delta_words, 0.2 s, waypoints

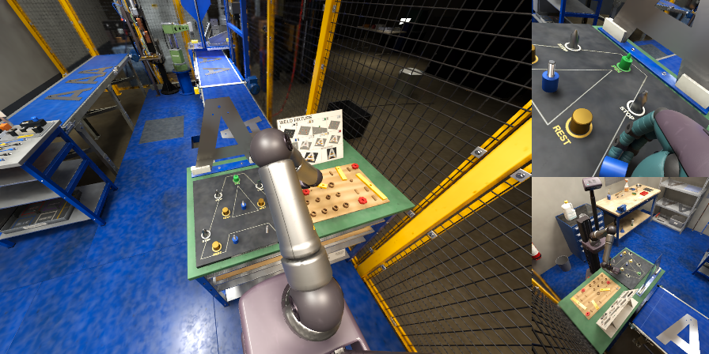R 56 710 533, -22 96 -15, -70 -4 71, 18, tips 15 30 124, 24 62 125, 6 64 125, -10 43 56, -22 42 51. Base. Camera 758, 0 72 69, 100 0 0

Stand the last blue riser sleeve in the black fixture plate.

R left 1 up 2 near 1 tipaway 8 cw 1 tipright 9 close 15t501514496i499494498m500494498r500501500l500500500 B500500500
